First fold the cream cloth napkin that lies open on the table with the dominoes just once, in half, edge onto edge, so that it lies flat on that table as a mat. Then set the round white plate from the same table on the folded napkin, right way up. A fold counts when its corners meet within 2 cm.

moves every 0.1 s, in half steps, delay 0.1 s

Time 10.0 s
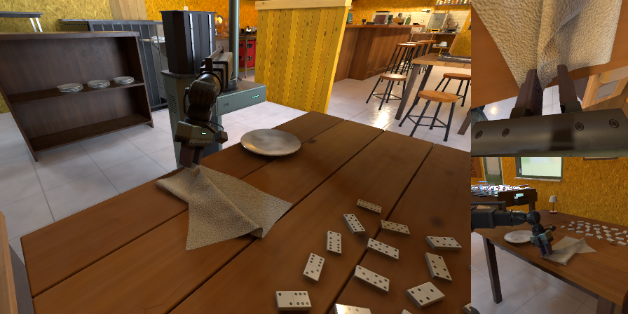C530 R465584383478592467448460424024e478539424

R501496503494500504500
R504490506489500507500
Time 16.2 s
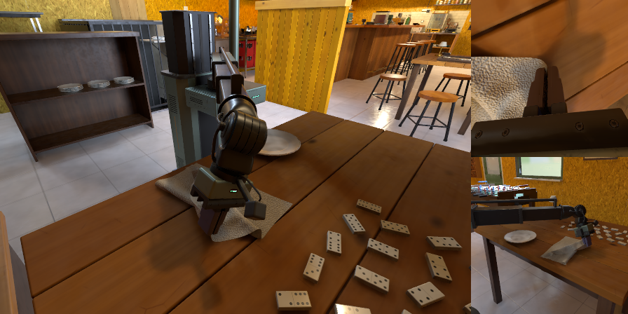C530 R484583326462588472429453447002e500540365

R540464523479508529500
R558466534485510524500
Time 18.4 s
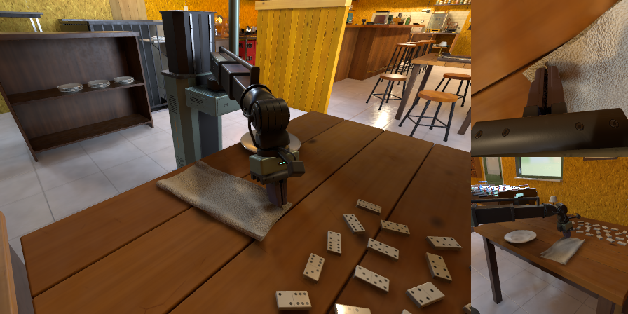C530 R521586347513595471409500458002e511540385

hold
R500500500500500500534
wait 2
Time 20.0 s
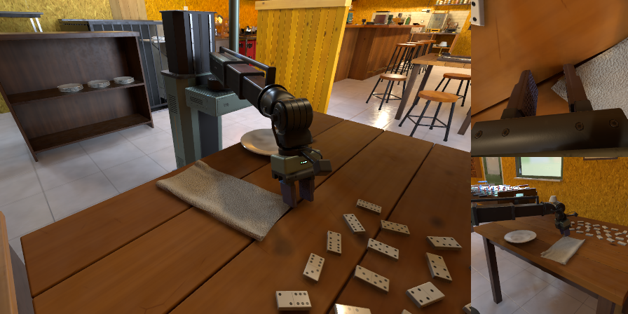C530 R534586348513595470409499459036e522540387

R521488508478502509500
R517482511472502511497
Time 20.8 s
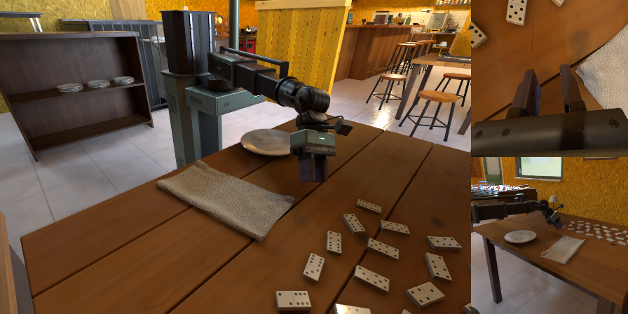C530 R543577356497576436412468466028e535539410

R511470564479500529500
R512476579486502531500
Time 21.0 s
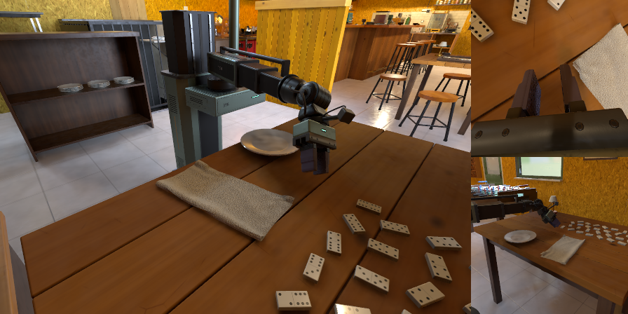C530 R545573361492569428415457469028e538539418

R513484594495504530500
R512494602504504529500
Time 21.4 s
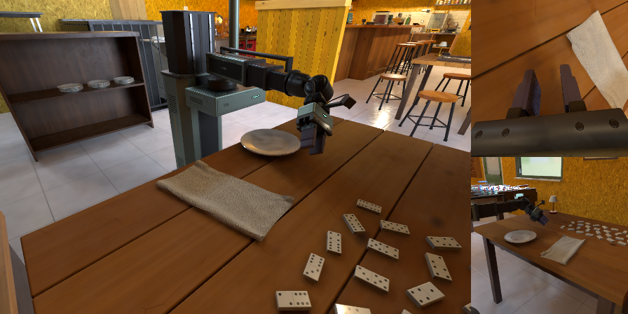C530 R547569381476561425427437473028e545540438

R510496608510504525500
R508492607509506529500
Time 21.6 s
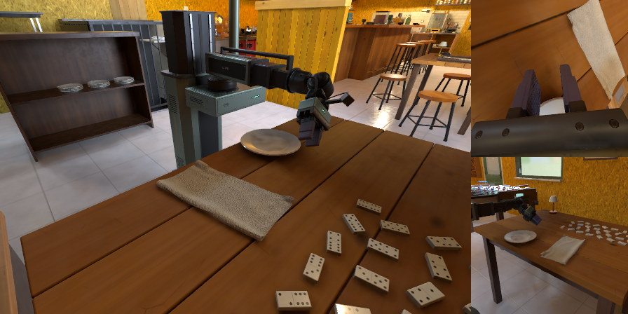C530 R549569393469561427433432471028e548540448

R504486606505506532500
R500482606505506532500
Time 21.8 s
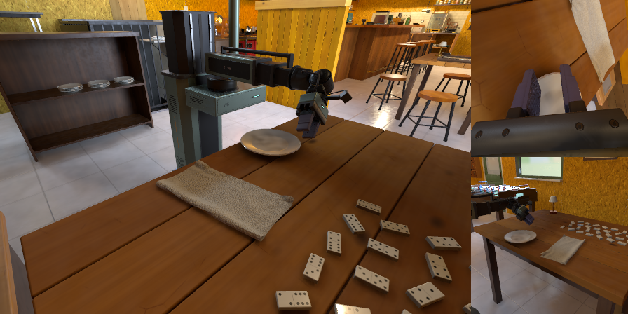C530 R550568405461559429440426470028e551539458

R497480607505508532500
R497480601505508532500
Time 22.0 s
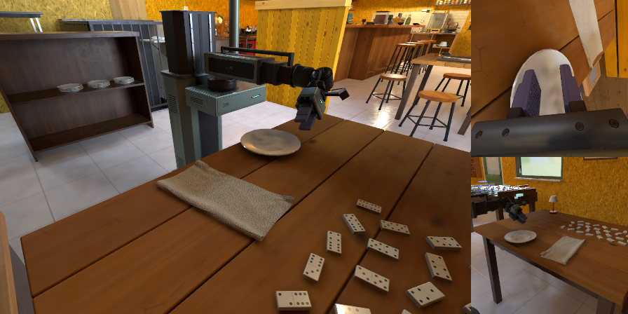C530 R550566417453555431449419470028e554539467

R495480594506508530500
R495484579506508524500
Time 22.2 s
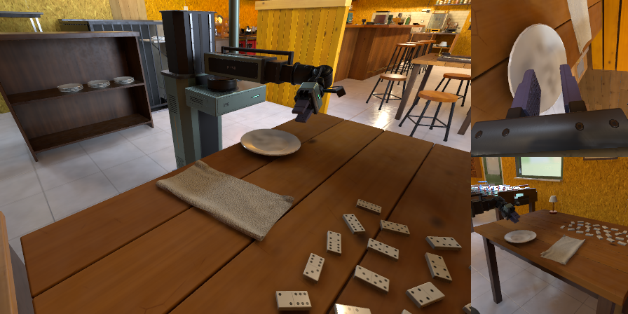C530 R549564428446550433458414470028e556539476

R497488556505506517500
R497494533502504511500
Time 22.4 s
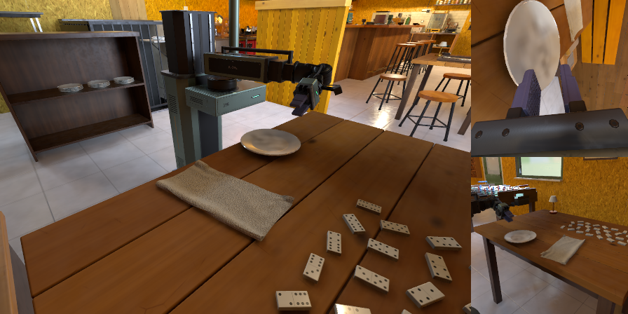C530 R549562437440546435465411470028e557539483

R497498514502502505500
hold
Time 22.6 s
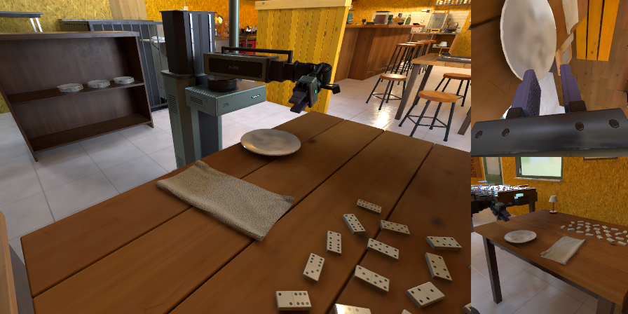C530 R548561441437544436469410470028e558540486

R500500500
hold
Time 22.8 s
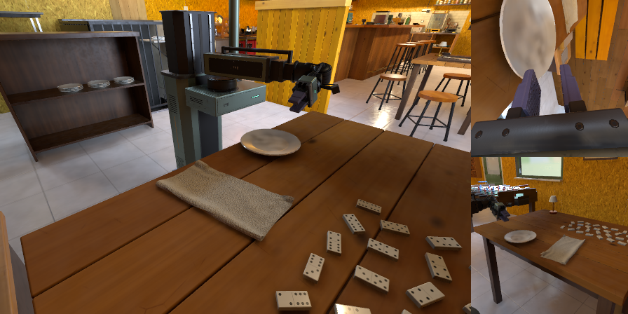C530 R548561442437544436469410469028e558539486

R500504500
R500516500e501516498
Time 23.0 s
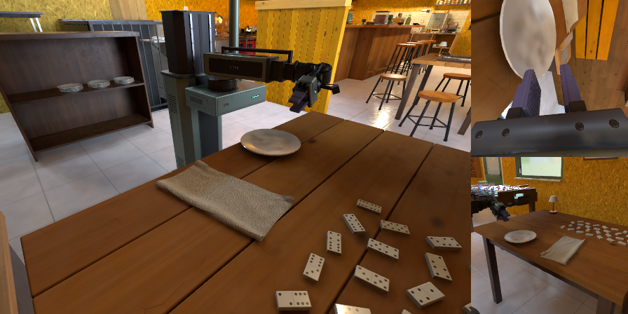C530 R548561442437544436469410469028e558539486

R500532500e501532498
R500546500e501540498
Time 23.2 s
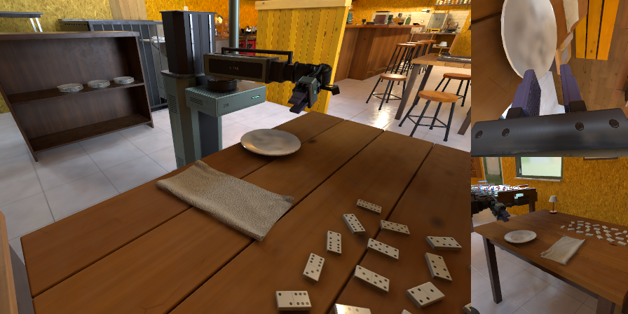C530 R548562442437544436469410469028e558541486

R500556500e499544497
R500554500e499544497
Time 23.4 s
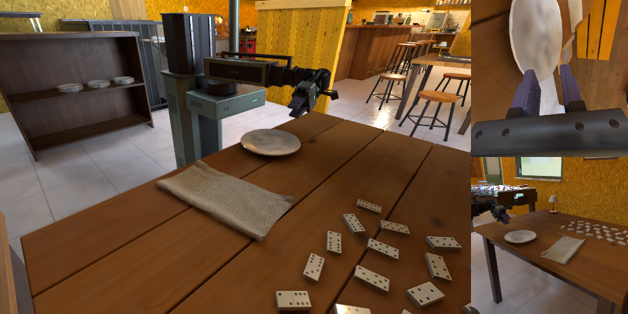C530 R548567442437544436469410469028e558545486

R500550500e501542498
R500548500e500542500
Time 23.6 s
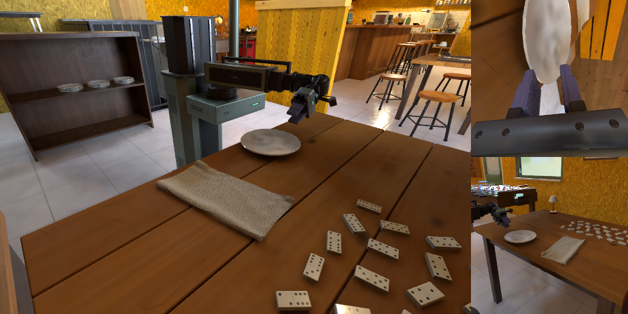C530 R548573442437545437468411468028e558551486

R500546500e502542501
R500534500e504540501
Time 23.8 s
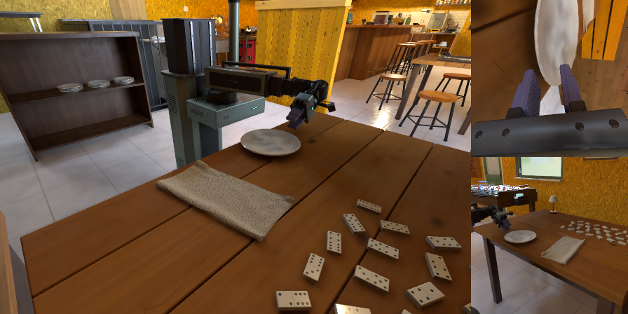C530 R548578441437545437468411468028e558556486

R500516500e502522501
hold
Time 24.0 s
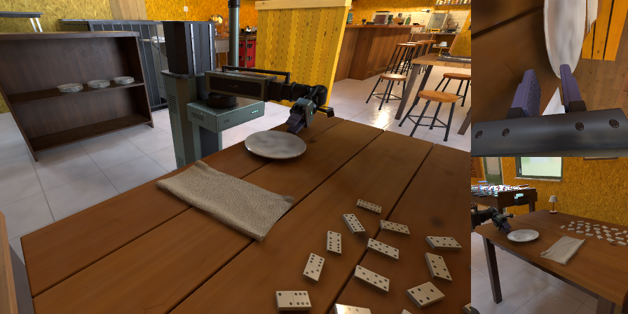C530 R548582441437544436469410469028e558560486

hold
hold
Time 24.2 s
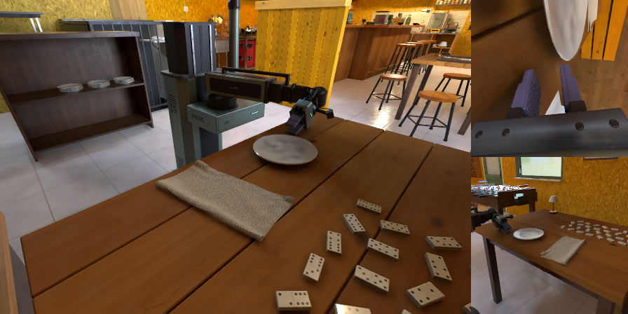C530 R548582441437544436469410469028e558561486

R509500493
R520500482
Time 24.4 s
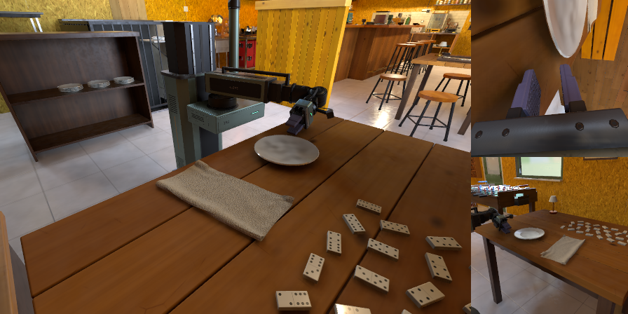C530 R548582441437544436469410469028e558561486

R531500469
R535498455499498502500
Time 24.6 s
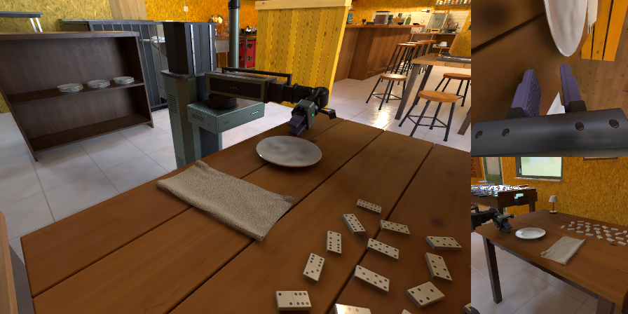C530 R551582440436544436469410469028e560561484

R524498447
R507498447498498499500
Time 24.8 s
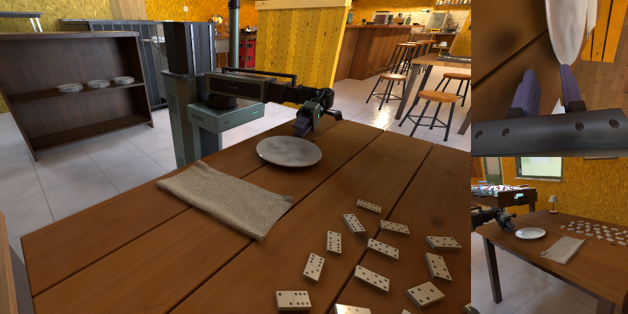C530 R555582435437543436470410469028e564561480

R489500455
R474500465
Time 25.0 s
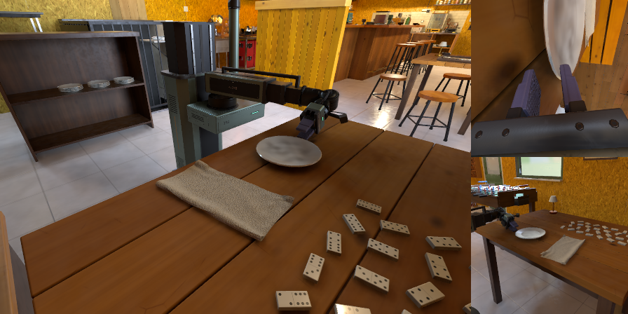C530 R556582429437543436470410469028e566561474

R475500476
R481500482
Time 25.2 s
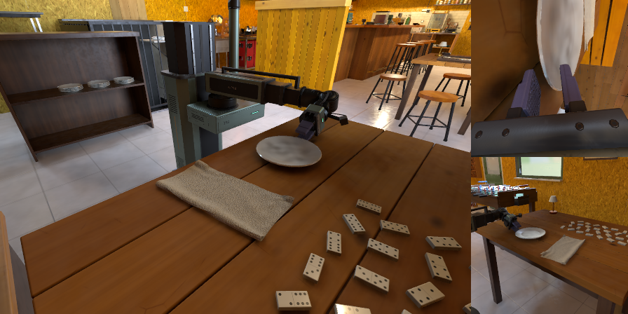C530 R553582425437543435470410469028e564561471

R491500490
hold
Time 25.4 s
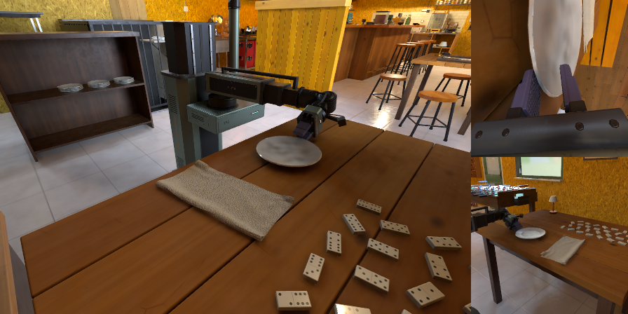C530 R551582423437543435470410469028e562561470

hold
R499500502499500502472
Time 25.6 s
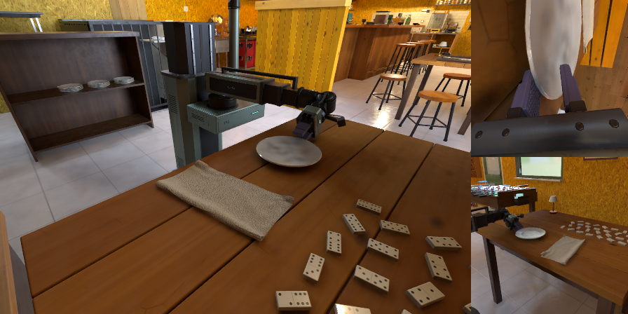C530 R550582422437543435470410469028e561561469

hold
R500500500
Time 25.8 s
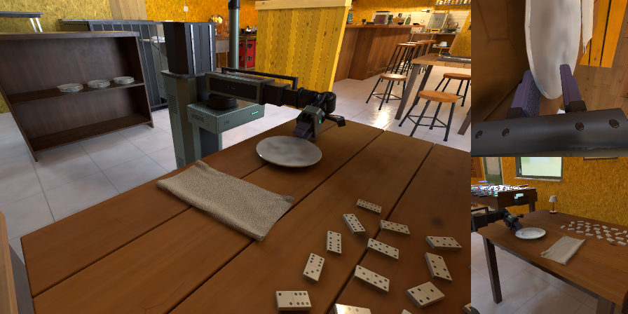C530 R550582422437543435470410469028e562561469

hold
hold
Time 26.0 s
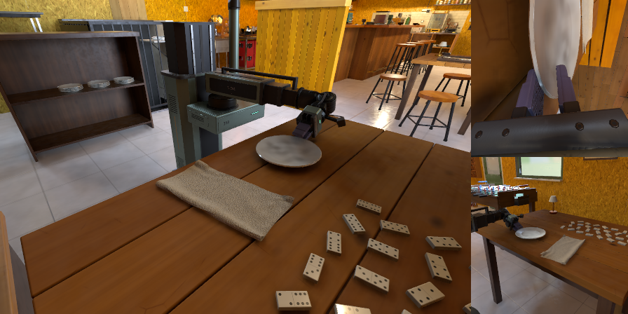C530 R550582422437542435470409469013e562561470

hold
R500500500501500498500
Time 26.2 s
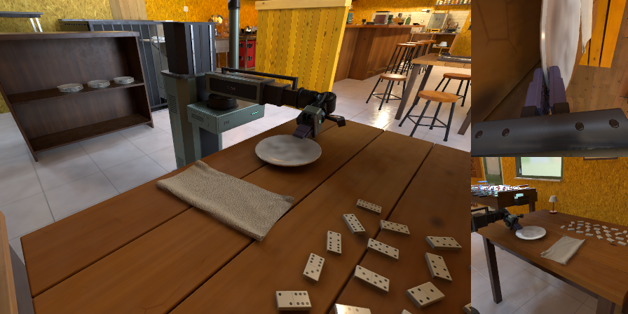C530 R550581422437542435471409470006e562561470

R500502500
hold
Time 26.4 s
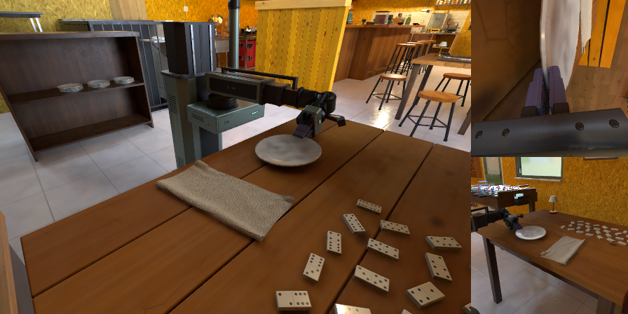C530 R550581422437542435471409470005e562561470

hold
R500498500497500501500
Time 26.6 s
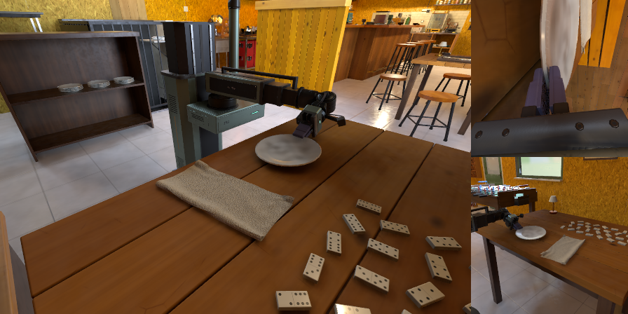C530 R550581422437542435471409470005e562561470

R502490501494500504500
R501480503490500509500
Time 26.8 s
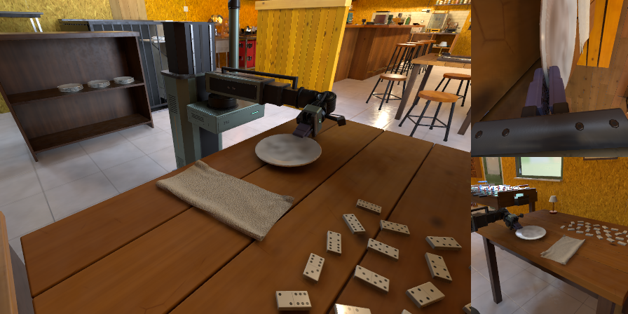C530 R550580422436540434472408471005e562561470

R500470500486500514500
R491462484482498515500
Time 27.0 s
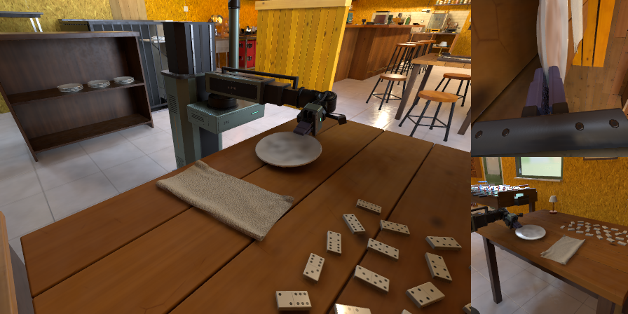C530 R550578422435535433476406474004e562561470

R477460464481494517500
R459470444487490512500
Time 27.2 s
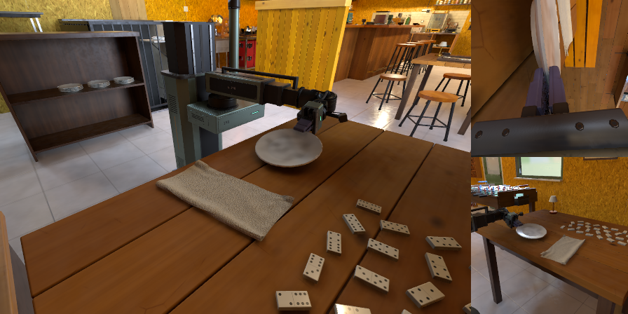C530 R549574420434527430481404480005e562561470

R447482430491488507500
R437490422494488504500
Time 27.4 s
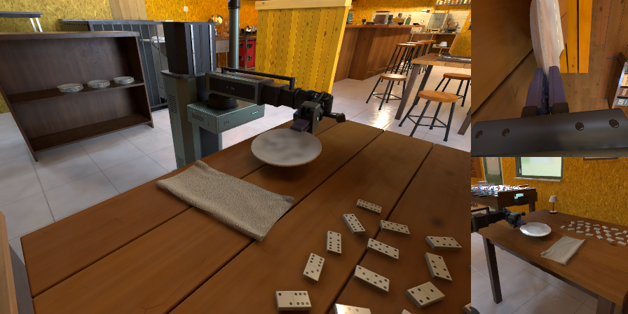C530 R544572413437523426485403483005e558561467

R432496424497486501500
R426496428499486502500
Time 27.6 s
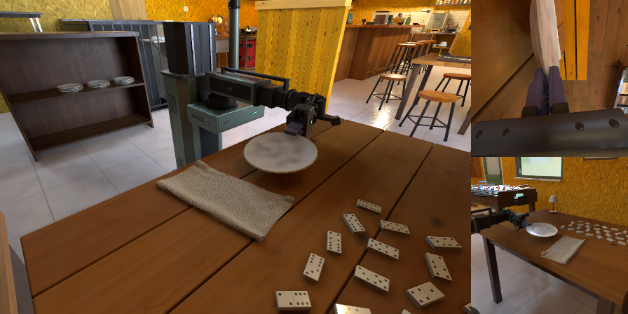C530 R537571403441522422487402483005e551561461

R425496432497488501500
R421496435497488501500
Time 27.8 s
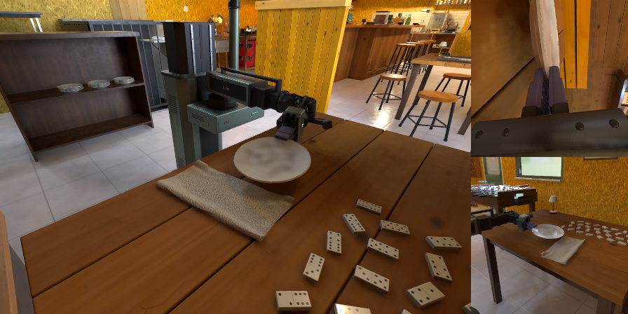C530 R528571395445522419488402482005e542561456

R418494440497486503500
R415496448497486501500
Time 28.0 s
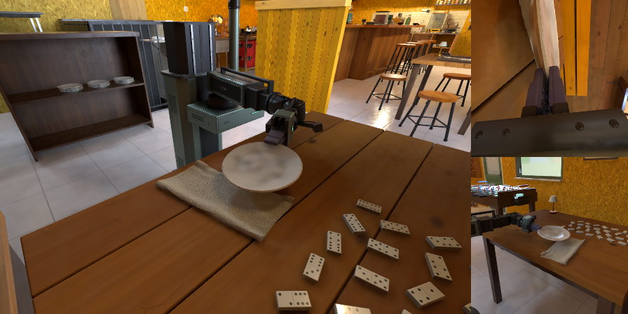C530 R520571388450522416489402481005e534561451

R417496455497488501500
R425496462497490501500
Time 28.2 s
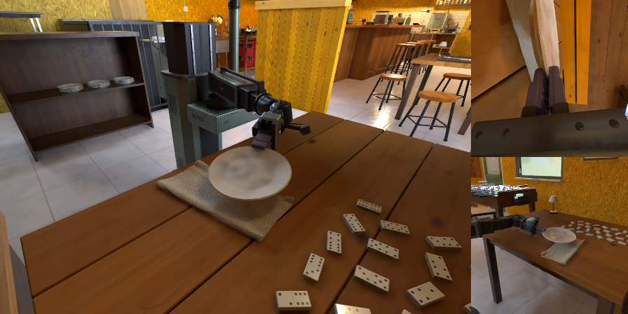C530 R510571382455522413490402480005e524561448

R436496472497490501500
R451494482497494501500
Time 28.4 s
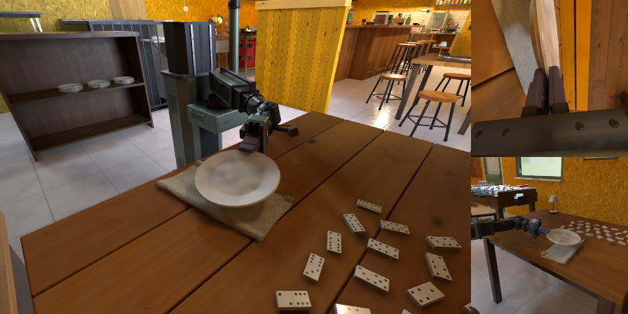C530 R502571378459522411491402480005e516561445

R467494490497496501500
R483496494
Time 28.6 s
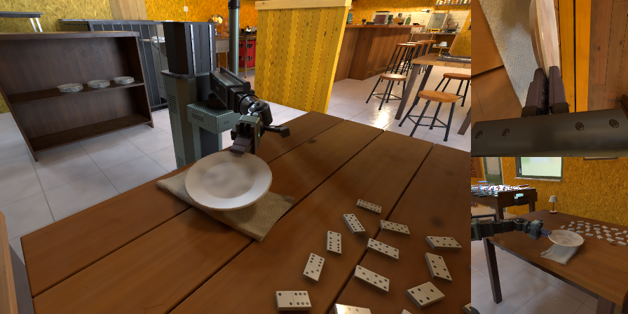C530 R498571376461522410491402480005e510561444

hold
hold
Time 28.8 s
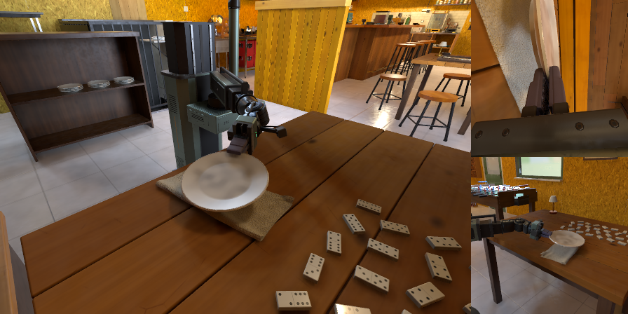C530 R496571376462522410492402480005e508561444

hold
R499496502496500501500
hold
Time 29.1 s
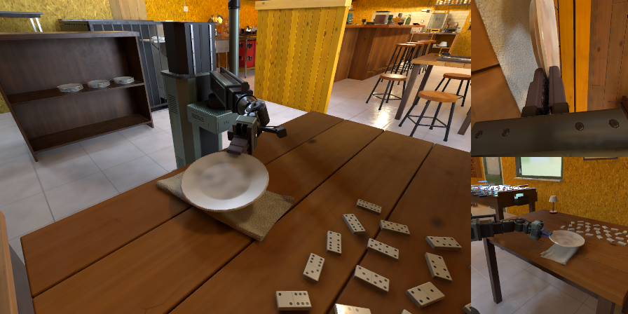C530 R496571376462522410492402480005e508561444

R500502500500500500500
R501510498507500498500
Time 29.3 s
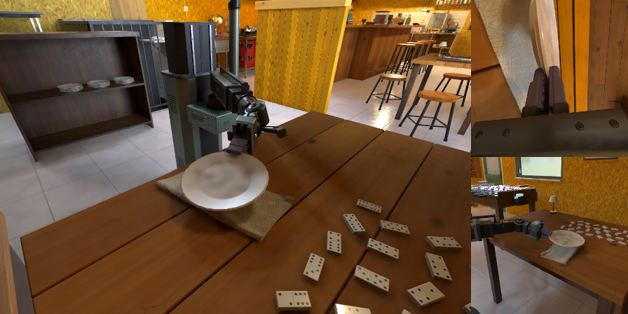C530 R496572376462521410492402480005e508561444

R499520497510500495500
R499526497515500493500
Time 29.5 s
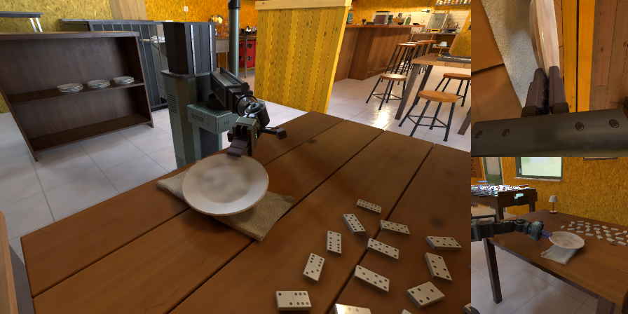C530 R496574376462526411490403476005e508561443

R500528500515500493500
R500528500515500493500
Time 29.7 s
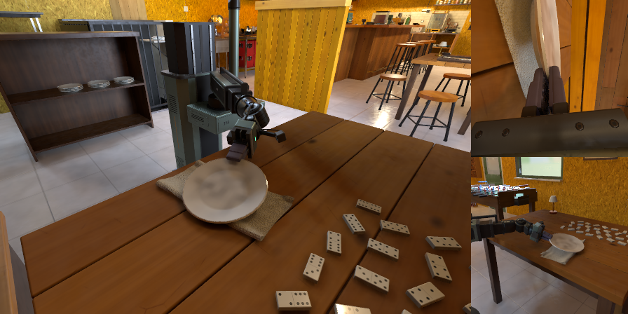C530 R496577375463532413488405470005e508561442

R500524500513500494500
R500520500513500494526
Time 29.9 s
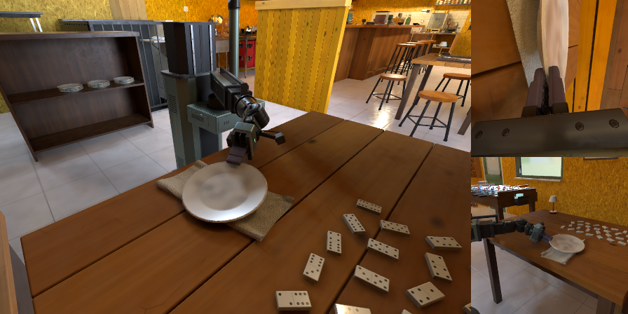C530 R496579375464537415486407466004e507561441

R500516500510500495500
hold
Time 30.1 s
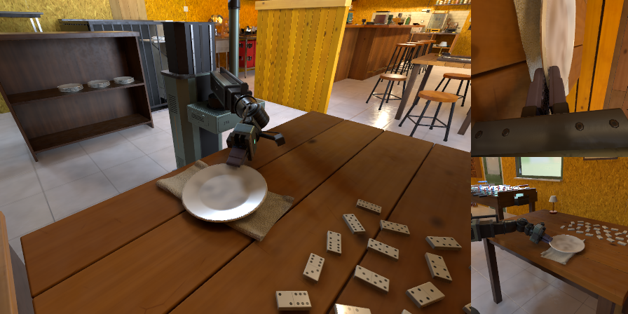C530 R496580375464541416485409462005e507561441

hold
hold
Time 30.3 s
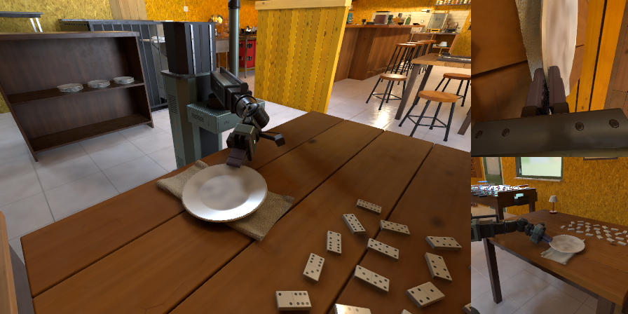C530 R496581375464541416484409462009e507561440

hold
hold
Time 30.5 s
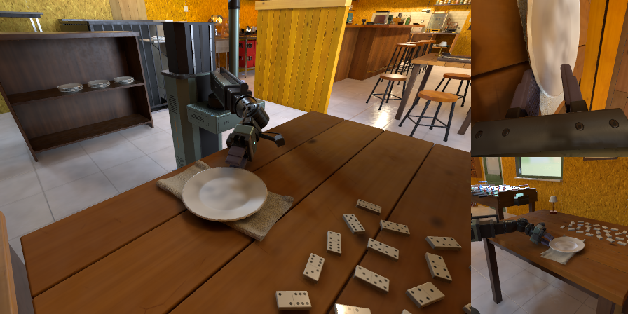C530 R496581375464542417484409461030e507561440

hold
R501500503
R504500512
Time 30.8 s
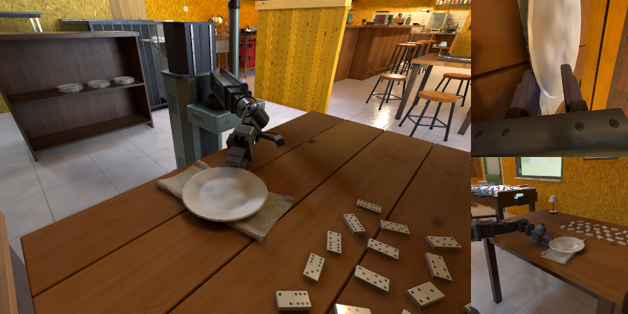C530 R496581375464542417484409461030e507561440

R511500523
R516498533
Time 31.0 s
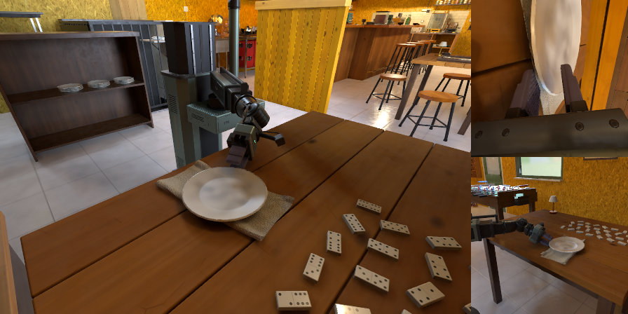C530 R497581377464542417484409461030e507561441

R517494540497500501506
R514490537493500502500
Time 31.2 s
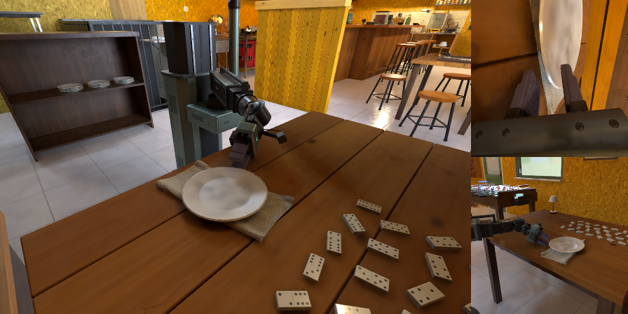C530 R499581381464542416484409462030e509561445

R511488528492500504500
R506492513
